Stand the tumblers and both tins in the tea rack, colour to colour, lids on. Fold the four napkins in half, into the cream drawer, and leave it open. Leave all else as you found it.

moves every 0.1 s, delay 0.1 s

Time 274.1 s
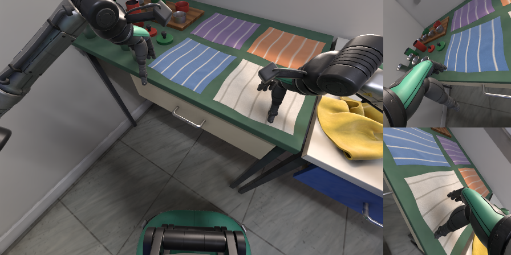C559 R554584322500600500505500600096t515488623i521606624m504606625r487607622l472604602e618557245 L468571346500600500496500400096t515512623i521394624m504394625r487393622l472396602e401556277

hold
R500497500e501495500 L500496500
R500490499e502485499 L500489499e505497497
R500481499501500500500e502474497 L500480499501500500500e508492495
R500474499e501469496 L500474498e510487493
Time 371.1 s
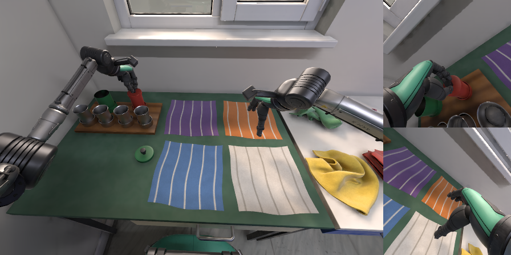C549 R555592339500600500505500600096t515488623i521606624m504606625r487607622l472604602e617556258 L434597395504600504496505400012t515467623i523439625m505440624r490457556l478458551e413567287

L500503500
L500503500
L500503500
L500503500
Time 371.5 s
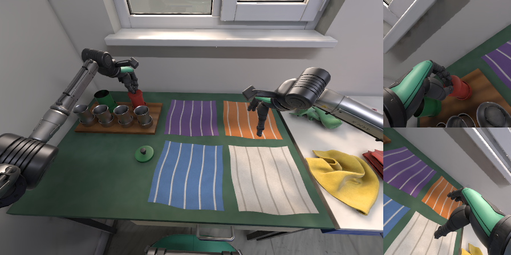C549 R555592339500600500505500600096t515488623i521606624m504606625r487607622l472604602e617556258 L434599395504600504496505400012t515467623i523439625m505440624r490457556l478458551e413568287

L499503500
L500503500
L500504500t500474489i498516493
L500505500
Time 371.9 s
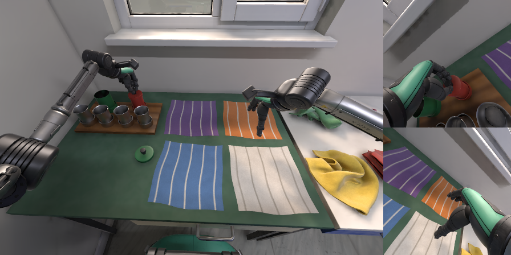C549 R555592339500600500505500600096t515488623i521606624m504606625r487607622l472604602e617556258 L434599395504600505495505400012t515467623i523439625m505440624r490457556l478458551e414568287

L499507500
hold
L500500501500500500500
L500500500
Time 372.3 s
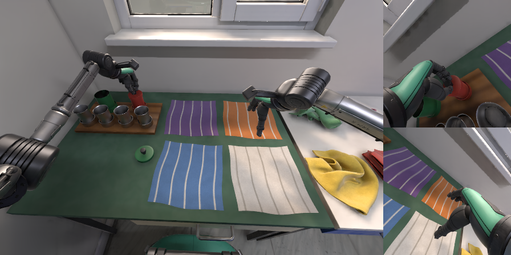C549 R554592339500600500505500600096t515488623i521606624m504606625r487607622l472604602e617556258 L434599395504600505496505400012t515467623i523440625m505440624r490457556l478458551e414568288

hold
hold
hold
hold
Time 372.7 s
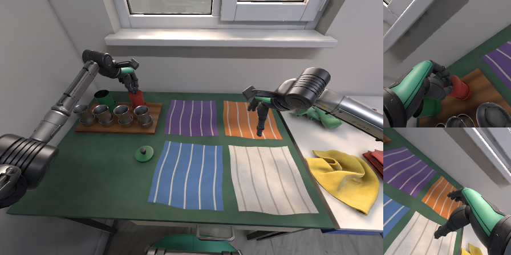C549 R555592339500600500505500600096t515488623i521606624m504606625r487607622l472604602e617556258 L434599395504600505496505400012t514467623i524440625m505439624r490457556l478458551e413568287

hold
L500504500499500500500
L500506500
L500507500
L499509500
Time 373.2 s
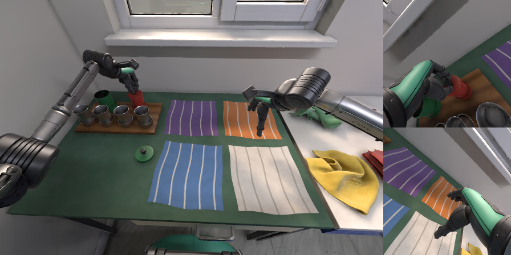C549 R554592339500600500505500600096t515488623i521606624m504606625r487607622l472604602e617556258 L434599395504600505496505400012t514467623i524440625m505439624r490457556l478458551e414568288

hold
L499510499
L500510500
hold
L500511500
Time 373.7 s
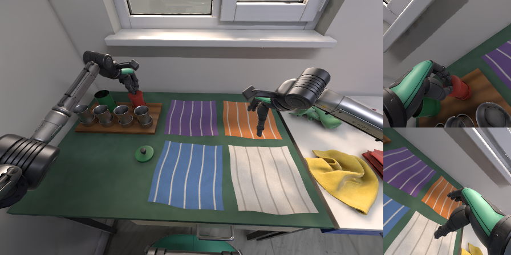C549 R554592340500600500505500600096t515488623i521606624m504606625r487607622l472604602e617556258 L434600396504600505496505400012t514467623i523440624m505440624r490457556l478458551e414568288

Lt503474489m501513495
L499512500
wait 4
L500504500499500500500
L500507499
L500506499
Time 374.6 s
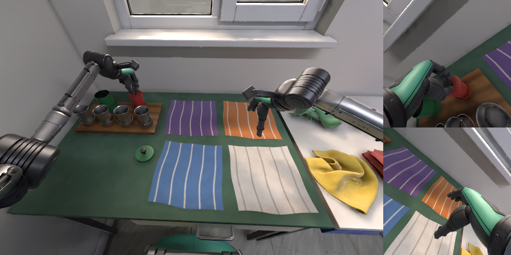C549 R554592339500600500505500600096t515488623i521606624m504606625r487607622l472604602e617556258 L434600395504600505496505400012t515467623i524440624m507439625r490457556l478458551e414568288

L500504498
L500502499
L500500499
hold
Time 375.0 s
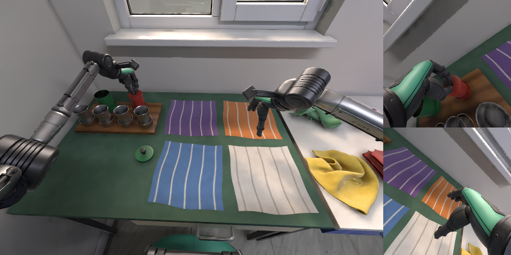C549 R554592339500600500505500600096t515488623i521606624m504606625r487607622l472604602e617556258 L434599395504600505496505400012t515467623i524440624m507439625r490457556l478458551e414568287

hold
hold
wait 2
L499498500t504473489i497515494
L499496500
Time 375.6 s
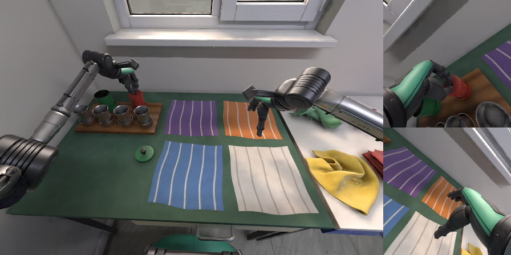C549 R555592339500600500505500600096t515488623i521606624m504606625r487607622l472604602e617556258 L434599395504600505496505400012t515467623i524440624m507439625r490457556l478458551e413568287

L499495501
L500494502
hold
hold
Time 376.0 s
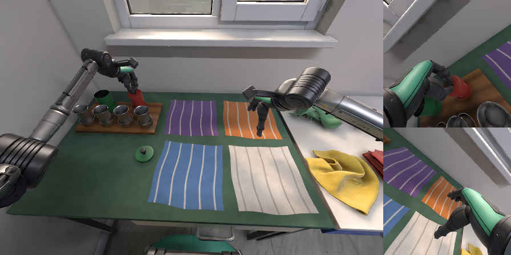C549 R555592339500600500505500600096t515488623i521606624m504606625r487607622l472604602e617556258 L434598395504600504496504400012t515467623i524440625m507439625r490457556l478458551e414568287

hold
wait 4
L500498499
hold
hold
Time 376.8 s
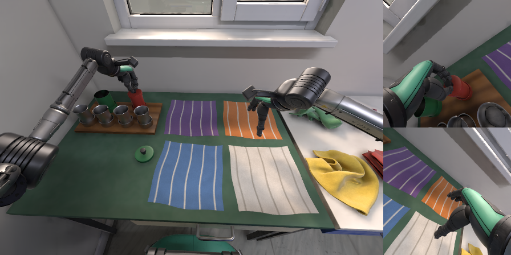C549 R555592339500600500505500600096t515488623i521606624m504606625r487607622l472604602e617556258 L434597395504600504496505400012t515467623i524440625m507439625r490457556l478458551e414567288

hold
L500500500
L500502500
L501503500
L501504500
L501503500
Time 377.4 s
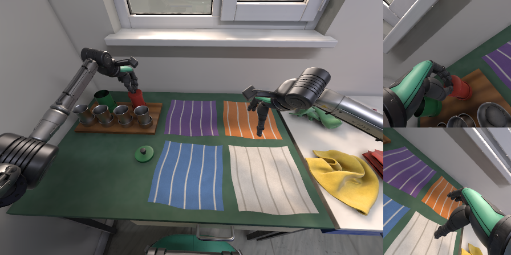C549 R555592339500600500505500600096t515488623i521606624m504606625r487607622l472604602e617556258 L434598395504600504496505400012t515467623i524440625m507439625r490457556l478458551e414568287

L500503499
L500503499
L500504499
hold
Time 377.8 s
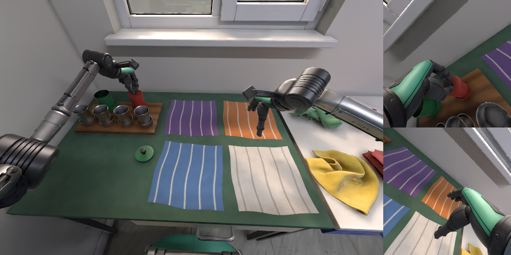C549 R555592339500600500505500600096t515488623i521606624m504606625r487607622l472604602e617556258 L434599395504600505496505400012t515467623i524440625m507439625r490457556l478458551e414568287

L500500500
Lt504473489m499514493
L499500500
hold
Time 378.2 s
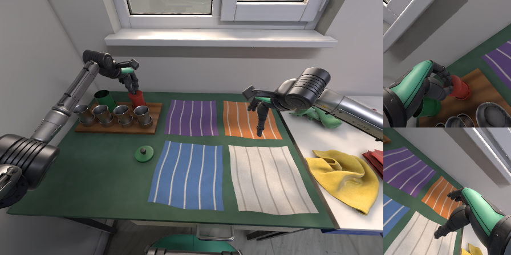C549 R555592339500600500505500600096t515488623i521606624m504606625r487607622l472604602e617556258 L434599395504600505496505400012t515467623i524440625m507440625r490457556l478458551e414568287

hold
L500500500
Lt503476491i497514495m499512495
Lt501489497i499506498m499505498
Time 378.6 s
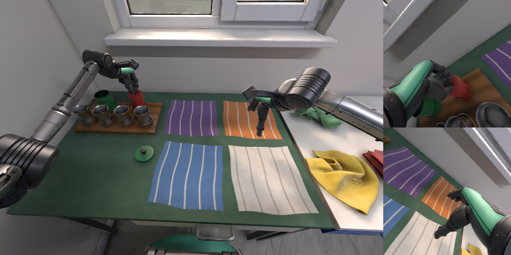C549 R555592339500600500505500600096t515488623i521606624m504606625r487607622l472604602e617556258 L434599395504600504496505400012t516467623i524440625m507440624r490457556l478458551e414568287

Lt500501500i500500499m501500500
Lt500501500i500499500m501499500
Lt500501500i500499500m500498500
Lt500501500i500498500m500498500
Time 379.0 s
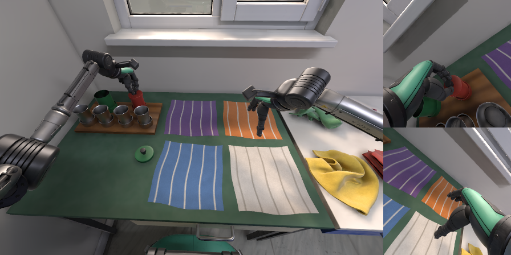C549 R555592339500600500505500600096t515488623i521606624m504606625r487607622l472604602e617556258 L434599395504600504496505400017t516470624i524438625m507438625r490457556l478458551e414568287

Lt500503500i500497500m500496500
Lt499510500i500489500m500489500r500502504l501502503
Lt499511500i499488500m500488500l501503505
Li499492500r500502507l500501503
Lm500497500l500501505
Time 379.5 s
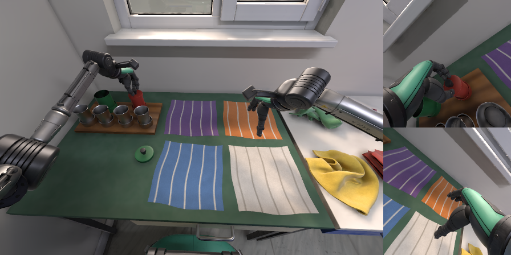C549 R555592339500600500505500600096t515488623i521606624m504606625r487607622l472604602e617556258 L434600395504600504496505400036t515478624i524428625m507427625r490459559l479460554e414568287

Lr500500504
Lr500500502l501501504
Lr500500502
hold
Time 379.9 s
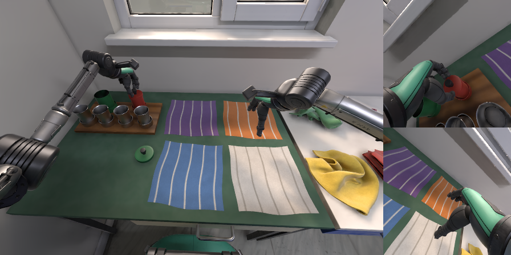C549 R555592339500600500505500600096t515488623i521606624m504606625r487607622l472604602e617556258 L434599395504600504496505400042t515482624i523425625m507424625r490460565l479461559e414568287

Lr500500501
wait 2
L500494499
L500488498
L500482497
L502482493
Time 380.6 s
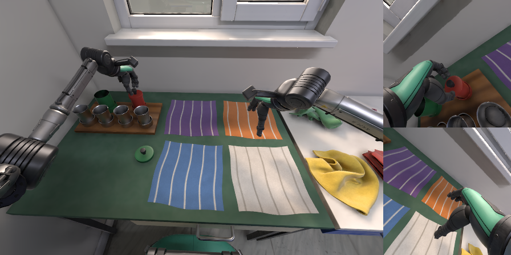C549 R555592339500600500505500600096t515488623i521606624m504606625r487607622l472604602e617556258 L434596394504600505496505400042t515482624i523425625m507424625r490460566l479461560e413567287

L505485483499499500500
L509492471499497501500
L511499462498496501500
L513504458498496501500
